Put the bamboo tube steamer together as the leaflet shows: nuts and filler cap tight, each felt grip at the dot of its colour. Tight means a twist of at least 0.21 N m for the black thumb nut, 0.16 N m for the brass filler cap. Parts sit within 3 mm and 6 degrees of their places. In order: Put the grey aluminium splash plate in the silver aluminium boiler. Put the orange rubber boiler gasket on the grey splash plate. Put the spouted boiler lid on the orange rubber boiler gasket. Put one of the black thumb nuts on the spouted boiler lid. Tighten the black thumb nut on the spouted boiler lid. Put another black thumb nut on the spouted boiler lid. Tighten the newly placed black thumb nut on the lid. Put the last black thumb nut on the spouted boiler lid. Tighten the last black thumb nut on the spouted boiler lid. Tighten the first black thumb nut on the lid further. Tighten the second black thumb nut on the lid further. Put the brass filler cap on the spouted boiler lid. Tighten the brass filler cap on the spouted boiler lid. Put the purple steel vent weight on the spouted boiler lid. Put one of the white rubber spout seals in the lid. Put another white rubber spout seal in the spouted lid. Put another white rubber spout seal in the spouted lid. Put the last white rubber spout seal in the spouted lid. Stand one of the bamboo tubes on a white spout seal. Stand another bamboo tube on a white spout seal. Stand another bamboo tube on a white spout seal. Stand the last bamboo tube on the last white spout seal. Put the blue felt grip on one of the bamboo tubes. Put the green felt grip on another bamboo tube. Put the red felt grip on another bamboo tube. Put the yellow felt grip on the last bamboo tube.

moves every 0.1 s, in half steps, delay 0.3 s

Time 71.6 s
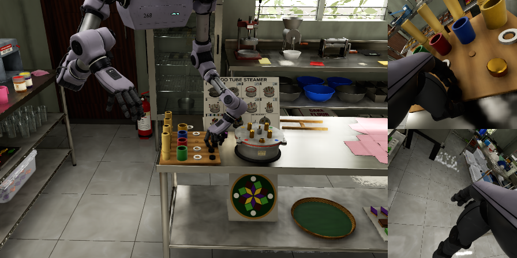C525 R447598490500600500589500455096t515488623i526605624m505606625r484606622l460602603e386591556 L526695621500600500595500532043t515482624i523424625m505424625r489460566l473462559e509602676

Lt500492500i499508500m500508500
Lt500490500i499510500m500510500
Lt500498500i500501500m500501500
Lt501488498i500505499m500505499r500500498l500500498
Lt502478494i499510497m500509497r500500497
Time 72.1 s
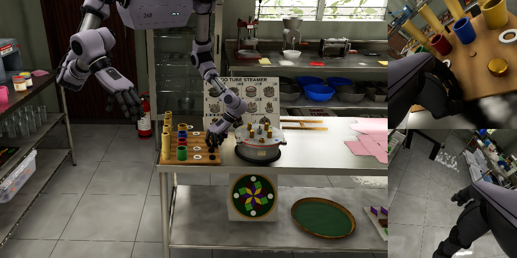C525 R447598490500600500589500455096t515488623i526605624m505606625r484606622l460602603e386591556 L526695621500600500595500532032t515477624i523430625m505429625r489460566l473462559e509602677

L500498500t502480494l500500497
L500486500i499512497m500509497r500500497
L502474501t502485495r500500497l500500498
L502464501t501486496i499511497m500508497l500500498
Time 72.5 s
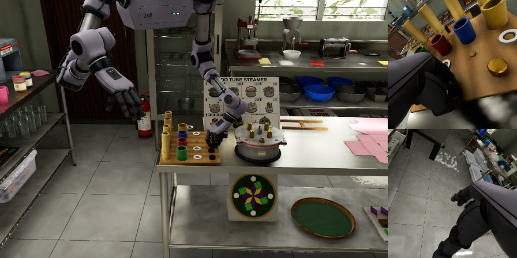C525 R447598490500600500589500455096t515488623i526605624m505606625r484606622l460602603e386591556 L526695621500600500595500532022t515470623i522432625m505433625r489460564l473462558e509602677

L500458500t501487497i499509498m500507498r500500497l500500498
L498450499i499508498m500506498l500500498
L498448499t502488497m500505499r500499497l500499498
L500468500t502487496m500505498l500499498
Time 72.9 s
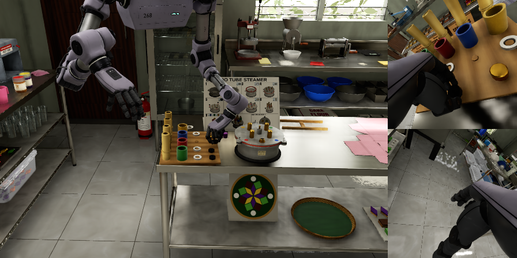C525 R447598490500600500589500455096t515488623i526605624m505606625r484606622l460602603e386591556 L526688621500600500595500532022t515471624i522433625m505434624r489460560l473462555e508600681

L500488500500500500500t502490497i500506499m500504499r500499498l500499498
Lt501491498i500505499r500499498
Lm500503499l500499499
Lt501492498r500499499 B500500499
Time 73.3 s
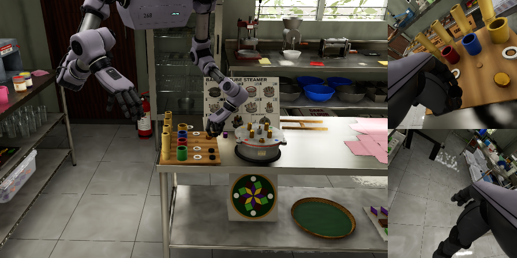C525 R447598490500600500589500455096t515488623i526605624m505606625r484606622l460602603e386591556 L526681621500600500595500532022t515471624i522433625m505434625r488459557l473461552e508599684

Lr500499500l500499499 B499502491
Lr500499500 B496507475
Lm500503499 B493512457
Lt500492498 B491516444
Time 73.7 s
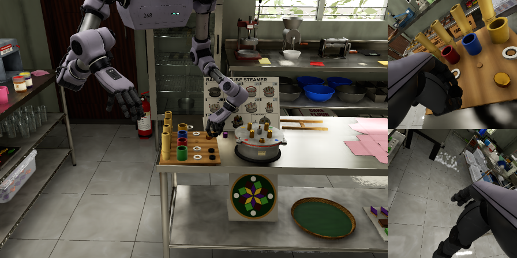C525 R446598490500600500589500455096t515488623i526605624m505606625r484606622l460602603e386591556 L526681621500600500595500532023t515471624i522433625m505434625r488458556l472460551e508599684

B490518435
B489519432
B490518434
B491516441
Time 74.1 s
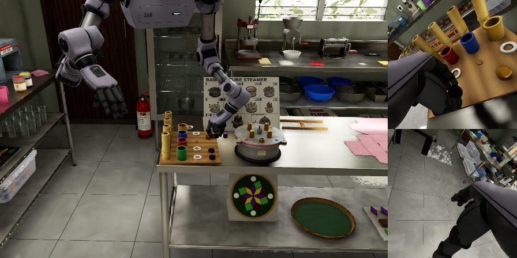C525 R428598499500600500581500442096t515488623i526605624m505606625r484606622l460602603e378591575 L527681616500600500599500517023t515471624i522433625m505434625r488457556l472460551e520599681

B493513454
B495508471
hold
hold
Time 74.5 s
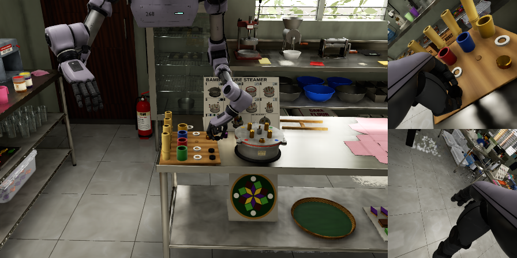C525 R410598512500600500570500429096t515488623i526605624m505606625r484606622l460602603e374591596 L528681611500600500600500500023t514471624i522433625m505434625r488457556l472460551e531599676

hold
hold
hold
hold
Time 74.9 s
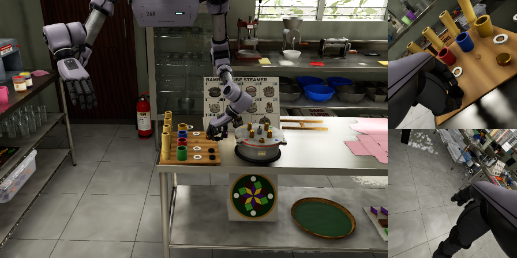C525 R408598514500600500569500427096t515488623i526605624m505606625r484606622l460602603e374591598 L528681610500600500600500497023t514471624i522433625m505434625r488457556l472460551e533599676

L500480500500484500500
L503462499500468500500
L507454499500460500500
L508458497500460500500t502490497m500504498
L511460497500460500500t502492498
